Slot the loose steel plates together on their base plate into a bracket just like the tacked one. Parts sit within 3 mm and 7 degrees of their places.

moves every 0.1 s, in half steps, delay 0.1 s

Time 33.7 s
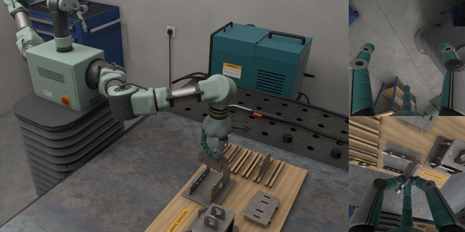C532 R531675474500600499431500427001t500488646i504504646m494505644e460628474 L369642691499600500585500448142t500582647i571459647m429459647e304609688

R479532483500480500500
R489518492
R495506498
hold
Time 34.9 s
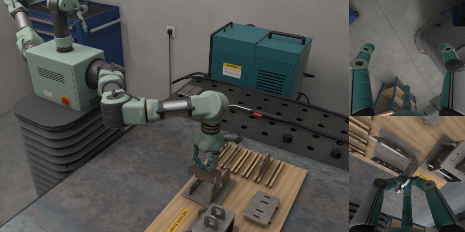C532 R525684468499600503447502415001t500488646i504504646m494504644e456632471 L369642691499600500585500448142t500582647i571459647m429459647e304609688

R496526500
R497532499
R497532499
R497532499
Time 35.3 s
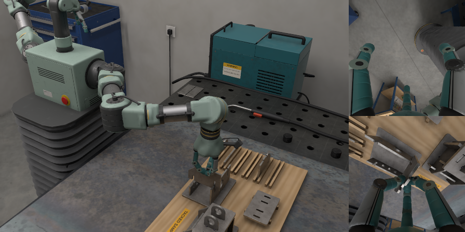C532 R525688468499600503447502415001t500488646i504504646m494504644e456635471 L369642691499600500585500448142t500582647i571459647m429459647e304609688

R497528499
R497526499
R496524502
R498526501
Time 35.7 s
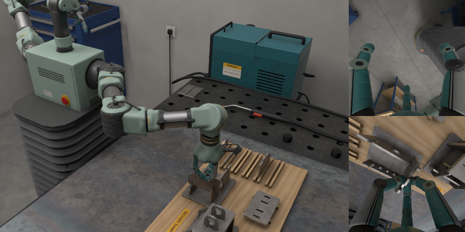C532 R525694468499600503447502415001t500488646i504504646m494505644e455639470 L369642691499600500585500448142t500582647i571459647m429459647e304609688

R497528499e501530497
R497528499e501532497
R496524500e499524498
R496520500
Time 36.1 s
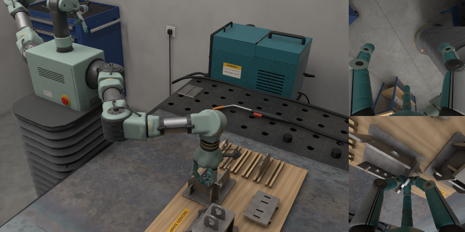C532 R525700468499600503447502415001t500488646i504504646m494504644e455643470 L369642691499600500585500448142t500582647i571459647m429459647e304609688

hold
R497502499
hold
hold
hold
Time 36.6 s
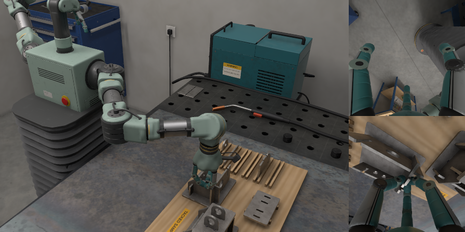C532 R525702468499600503447502415001t500488646i504504646m494504644e455645470 L369642691499600500586500448142t500582647i571459647m429459647e304609687

hold
R497498499t500512494i487491491m513492492
R496496497t500501500i499500500m501500500
Rt500498500i501501500m499501500
Rt500497500i502501500m498501500
Rt500497499i503501499m497501499
Rt500496499i508504499m496502500
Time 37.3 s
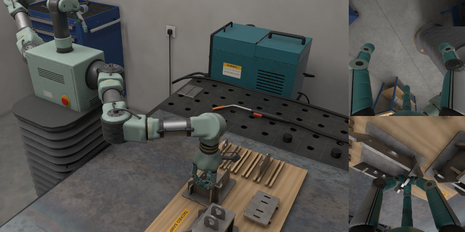C532 R525702468499600503447502415005t500486647i506506647m492506645e455645470 L369642691499600500585500448142t500582647i571459647m429459647e304609687

Rt500496500i510504500m495502501
Rt500499500i512504501m495502501
R499488498t500497500i515506502m493503501
R501470497500502500500t500497500i515506502m494503501
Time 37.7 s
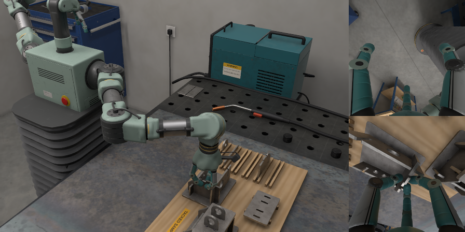C532 R524702468499600503447502415014t500481646i509508644m488508645e455645470 L369642691499600500585500448142t500582647i571459647m429459647e304609687

R507448501500510500500i513505502
R515432508500520500500i510503503
R531426523500534500500i500500501
R553428537500546500500i494498500e558466519
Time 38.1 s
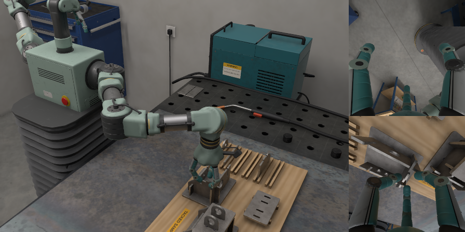C532 R525697468499600503444502417030t500479646i524513646m482511646e456640470 L369642691499600500585500448142t500582647i571459647m429459647e304609687

R573438552498558501500e581482526
R588452560498568501500
R596468563498576501500i497499500
R596480563498578501500
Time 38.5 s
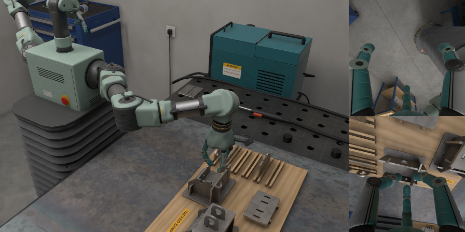C532 R534686474500600503425502434028t500478646i520512647m482511646e467636474 L369642691499600500585500448142t500582647i571459647m429459647e304609688

R594488562498580501500i499499500
R591496561498580501500
R592502563498580501500e600520561
R594508564497580499500
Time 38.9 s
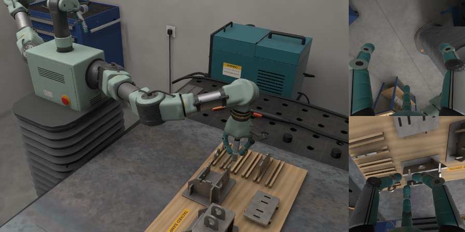C532 R552683485500600502402500478027t500478646i519511647m482511646e483636482 L369642691499600500585500448142t500582647i571459647m429459647e304609688

R597516565497578499500
R601526567497578499500
R594536562497570499500
R579544555497558499500
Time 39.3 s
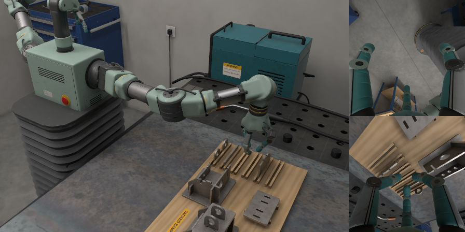C532 R568685496500600501402500522027t500478646i519511647m482511646e499640493 L369642691499600500585500448142t500582647i571459647m429459647e304609687

R558548539499544498500
R536546525499530498500
R519536511499520498500
R506520504
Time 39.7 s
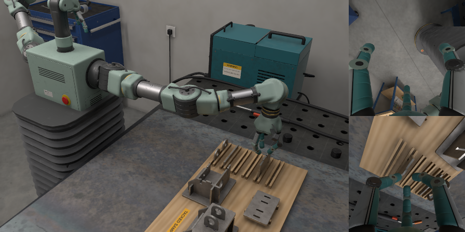C532 R580693503500600500413500549027t500478646i519511647m482511646e510644505 L369642691499600500585500448142t500582647i571459647m429459647e303609687

R500508500500504500500
hold
hold
hold
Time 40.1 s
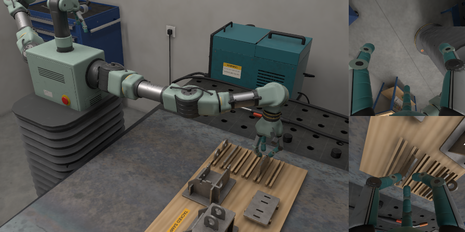C532 R581696504500600500415500553027t500478646i519511647m482511646e511645506 L369642691499600500585500448142t500582647i571459647m429459647e303609687

R496508500t500503500i496498500m503498500
R496522500t500504500
R496530500i496498500m504498500
R496532500t500504500i495497500m504498500
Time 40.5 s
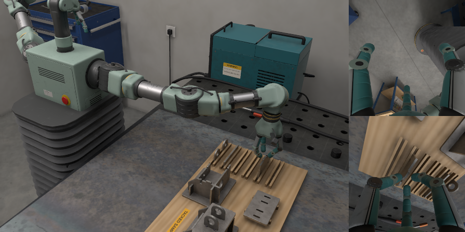C532 R581698504500600500415500553022t500481646i516509647m483510646e511645506 L369642691499600500585500448142t500582647i571459647m429459647e303609687

R497526499t500504500m504498500
R497518499t500504500i495497500m504498500
R499508498t500504500i495497500m504498500
R497502499t500504500i495497499m504497500
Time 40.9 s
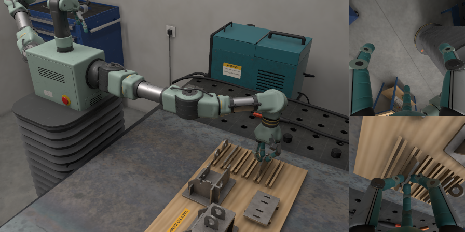C532 R581703504500600500415500553012t500485646i512507647m488507646e511646505 L369642691499600500585500448142t500582647i571459647m429459647e303609687

Rt500499500i495497499m504497500
Ri495496499m502498500
Ri495496500m499500500
Rt500507497i494496496m506496496
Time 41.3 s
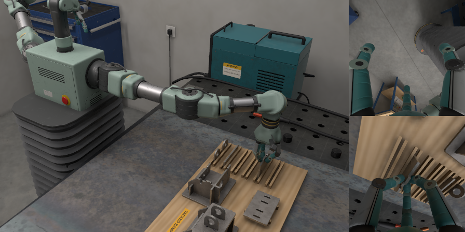C532 R581704504500600500415500553007t500485647i507505647m491505647e511647506 L369642691499600500585500448142t500582647i571459647m429459647e303609687

Rt500516493i485490488m517490489
Rt500523487i476485478m526485480
R497484499t500523486i475484477m526485478
R496462500500496500500t500522487
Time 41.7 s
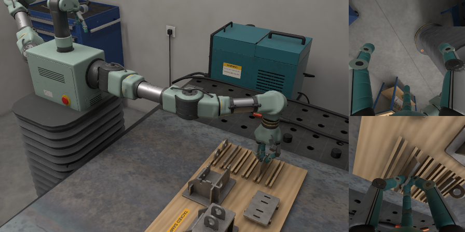C532 R581704504500600500415500553001t500487646i505504646m494504645e511647506 L369642691499600500585500448142t500582647i571459647m429459647e303609687

R492430502500484500500t500522487m525485479
R482402504500464500500e495480498
R467386505500444500500e483468484
R452386505500430500500e467452467
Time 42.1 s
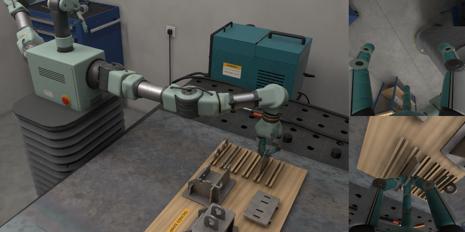C532 R580696504499600500411500546001t500488646i504504646m494504645e510644505 L369642691499600500585500448142t500582647i571459647m429459647e303609687

R436398501500422500500e448436452
R424414498500418500500e438440443
R413432495500418500500e428448437
R408448488502418499500
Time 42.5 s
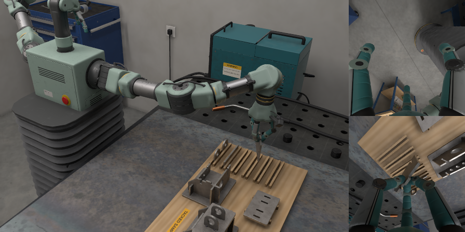C532 R572680504500600499400500506001t500488646i504504646m494504645e503636498 L369642691499600500585500448142t500582647i571459647m429459647e303609687

R406464478501418502500
R403476468501418502500
R401488459501418502500
R400500448501418502500e404492442
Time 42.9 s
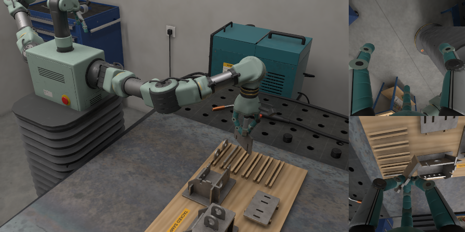C532 R559673502500600499406500466001t500488646i504504646m494504645e490630488 L369642691499600500585500448142t500582647i571459647m429459647e303609687

R407514444501424502500
R421530447501434502500
R442538457501448502500
R462542471501464502500
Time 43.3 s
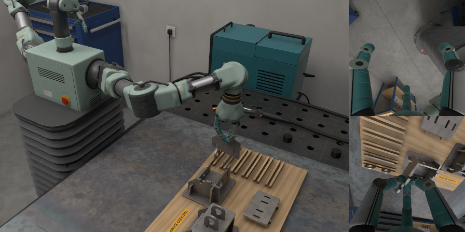C532 R543675493500600499433499426001t500488646i504504646m494504645e475629479 L369642691499600500585500448142t500582647i571459647m429459647e304609687

R479534483500476500500
R489520492
R494506496
hold
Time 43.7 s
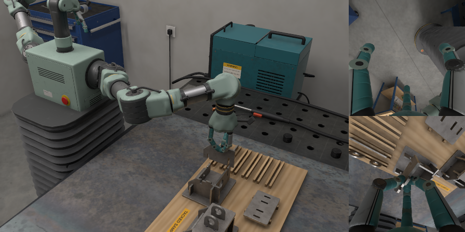C532 R538682490500600499447499415001t500488646i504504646m494504645e470632476 L369642691499600500585500448142t500582647i571459647m429459647e304609688

hold
R496498497505500502500
R496502497508500503500
R496506497508500503500
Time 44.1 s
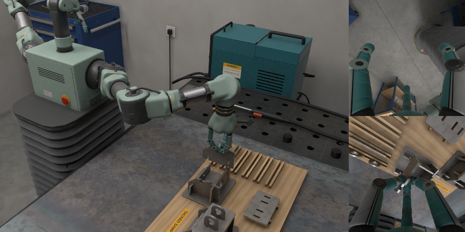C532 R538682489500600500447500415001t500488646i504504646m494504645e470632476 L369642691499600500585500448142t500582647i571459647m429459647e304609688

R497508499
R496512500
R496518500
R496526500
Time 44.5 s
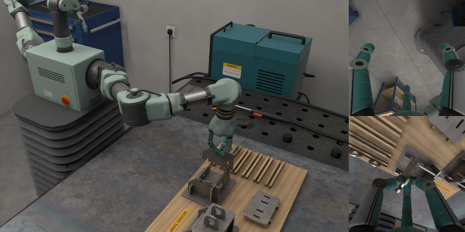C532 R538685489499600503447502415001t500488646i504504646m494504645e470633475 L369642691499600500585500448142t500582647i571459647m429459647e304609688

R497532499
R497532499e500530496
R497530499
R497526499
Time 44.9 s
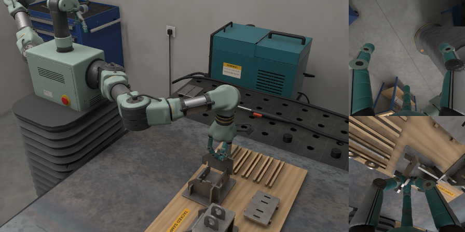C532 R538690489499600503447502415001t500488646i504504646m494504645e470637475 L369642691499600500585500448142t500582647i571459647m429459647e304609688

R496526500
R496524500
R497526499
R497528499
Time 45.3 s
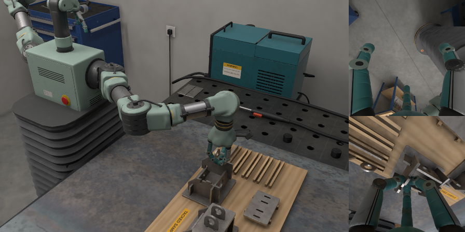C532 R538696489499600503447502415001t500488646i504504646m494504645e470641474 L369642691499600500585500448142t500582647i571459647m429459647e304609688

R497528499
R497524499
R497520499
hold
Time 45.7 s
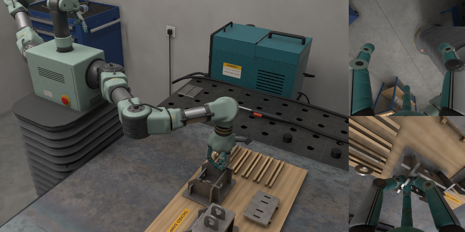C532 R538701489498600503447502415001t500488646i504504646m494504645e470644474 L369642691499600500585500448142t500582647i571459647m429459647e304609688

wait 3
R496498500t500512494i487492490m513492491
R495496498t500501500i499500500m501500500
Rt500498500i501501500m499501500
Rt500497500i502501500m498501500
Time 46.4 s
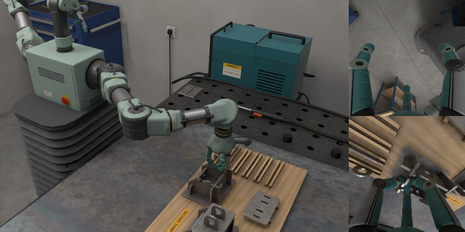C532 R538702489499600503447502415002t500487646i505504646m494504645e470645474 L369642691499600500585500448142t500582647i571459647m429459647e304609688

R497498499t500497499i503501499m497501499
Rt500496500i508504500m494503500
Rt500496500i510504500m494503501
Rt500498500i509504501
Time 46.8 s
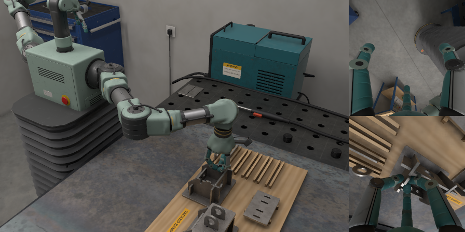C532 R538702489499600503447502415010t500483646i508506645m490506645e469644474 L369642691499600500585500448142t500582647i571459647m429459647e304609688

Rt500501500i509504502m497501501
R499488498t500499501i512505503m495502501
R501468497500504500500i513505503e498490501
R501444506500516500500t500498500i512504502m497502500
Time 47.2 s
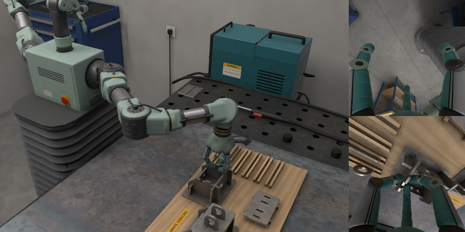C532 R537701489499600503447502415019t500481646i514509645m485509646e469644474 L369642691499600500585500448142t500582647i571459647m429459647e304609688

R504422522500534500500
R511414546500552500500i498499500
R517420565500566500500i494498500
R525434577498576501500e551490524
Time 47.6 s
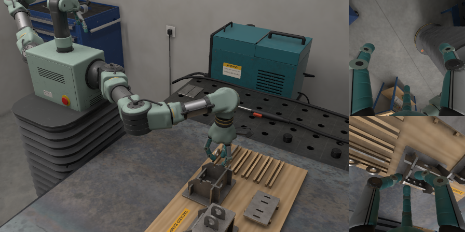C532 R538693491499600503438502421030t500479647i525513647m482510646e471640475 L369642690499600500585500448142t500582647i571459647m429459647e304609687

R531452578498580501500
R533470579498580501500i498499499
R536488580498580501500
R537506578498582501500
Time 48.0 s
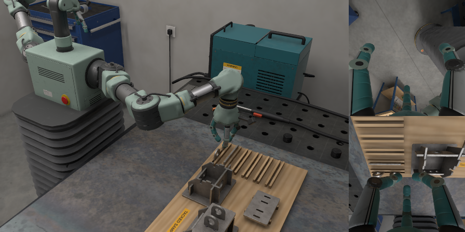C532 R543682504500600502409501458026t500479646i519511647m482510646e479639479 L369642691499600500585500448142t500582647i571459647m429459647e304609688

R535524574498582501500e565540538
R531546565498582501500
R527564558500582500500
R521578543499578498500
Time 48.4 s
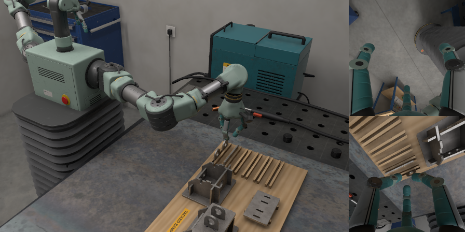C532 R549685515500600501400500497025t500479646i518510646m482510646e489644485 L369642691499600500585500448142t500582647i571459647m429459647e304609688

R515586531499570498500
R509582518497558499500
R503570512500542500500e506548508
R501550506500528500500
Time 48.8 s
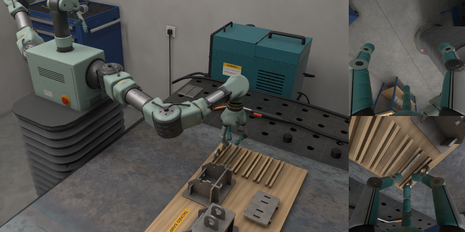C532 R553699523500600500409500542025t500479646i518510646m482510646e493653487 L369642691499600500585500448142t500582647i571459647m429459647e304609687

hold
hold
hold
hold
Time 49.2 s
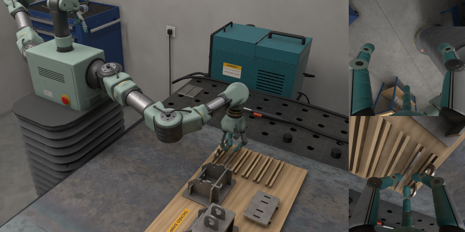C532 R554706524500600500415500553025t500479646i518510646m482510646e493657488 L369642691499600500585500448142t500582647i571459647m429459647e304609688

R496510500t500504500i497498500m503498500
R496524500t500505500i496498500m504498500
R496532500m504498500
R497532499t500505500i496498500m504497500
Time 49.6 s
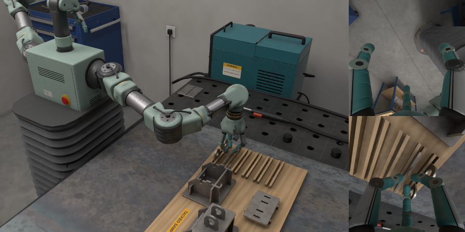C532 R553709524500600500415500553019t500483646i515509646m485509647e493658488 L369642691499600500585500448142t500582647i571459647m429459647e304609688

R499526498t500505500i496498500m504497500
R499518498t500505500i496498500m504497500
R499510498t500499500i496498500m505498500
R497504499i496497500m500500499
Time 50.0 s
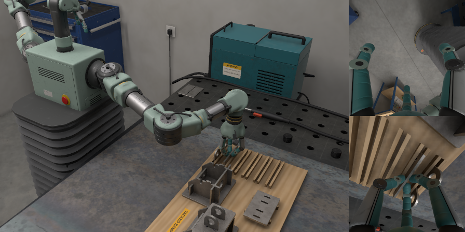C532 R554713524500600500415500553010t500487647i511507647m489507647e493660488 L369642691499600500585500448142t500582647i571459647m429459647e304609688

Ri496497500m499500500
Ri496497500
Ri495497500
Rt500502499i499499499m501499499
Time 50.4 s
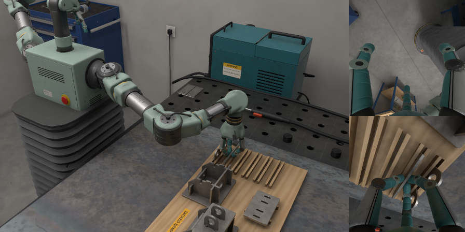C532 R553713523500600500415500553009t500485647i507505647m489507647e493660488 L369642691499600500585500448142t500582647i571459647m429459647e304609688

Rt500510495i489493492m512493493
Rt500519490i479487483m522487485
R498486501t500523486i474484477m526485479
R497464499t500522487i476485479m523486481
R494434496i476485479
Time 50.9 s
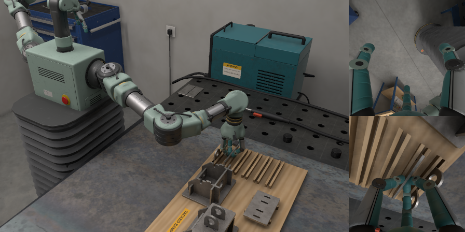C532 R554714523500600500415500553002t500487646i505504645m493504644e493660488 L369642691499600500585500448142t500582647i571459647m429459647e304609688

R488406488e500464496
R478390473e490454487
R466390452e473450475
R450402428e449440462 Le503500501
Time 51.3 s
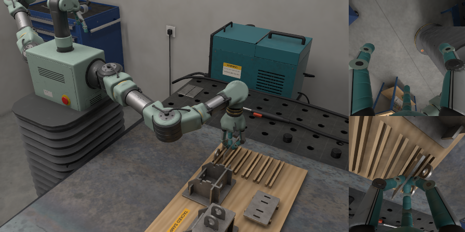C532 R552701522500600500415500553001t500488645i504504645m494504644e492655487 L369642691499600500585500448142t500582647i571459647m429459647e303609687

R439420409
R431438396
R427454388
R425472385
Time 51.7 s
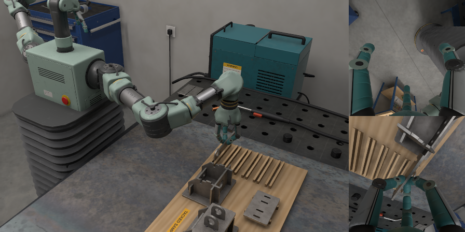C532 R544688509500600500415500553001t500488645i504504645m494504644e482646480 L369642691499600500585500448142t500582647i571459647m429459647e304609687

R425488385e403488460
R431504398e418502468
R443518417
R459528442
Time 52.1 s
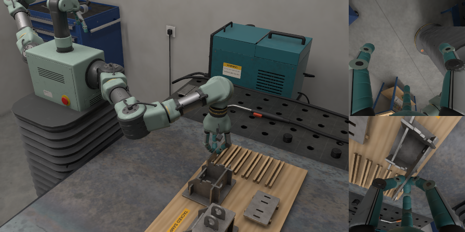C532 R532685491500600500415500553001t500488645i504504645m494504644e466643473 L369642691499600500585500448142t500582647i571459647m429459647e304609688

R474534464
R486528480
hold
R496504495
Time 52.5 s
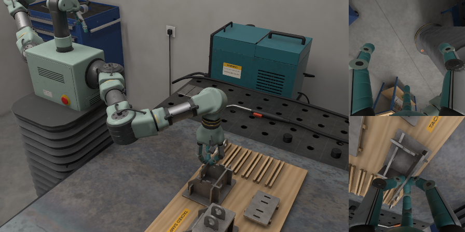C532 R527690483500600500415500553001t500488645i504504645m494504644e460647471 L369642691499600500585500448142t500582647i571459647m429459647e304609688

hold
hold
hold
R496502500499500498500
R496506500496498497500
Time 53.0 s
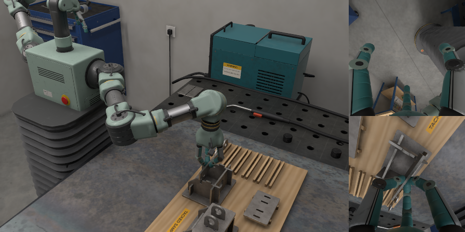C532 R527692482500600500415500553001t500488645i504504645m494504644e459647471 L369642691499600500585500448142t500582647i571459647m429459647e304609688

R496508500
R495508498
R495512498499498498500
R497516499
